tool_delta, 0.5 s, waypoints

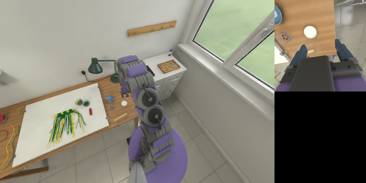R -103 819 492, 1 100 0, 92 0 38, 87. Camera 981, 0 84 55, 100 0 0

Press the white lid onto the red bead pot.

R501446574501501500500
